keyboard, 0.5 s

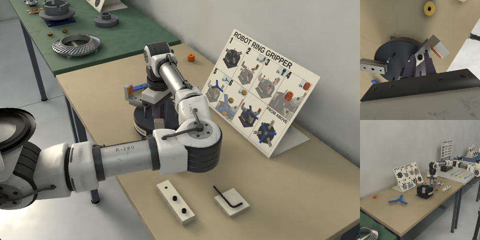R -59 669 887, 0 100 0, -55 0 -84, 22. Base. Camera 796, 0 61 80, 100 -1 0

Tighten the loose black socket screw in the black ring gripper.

> q27 x22
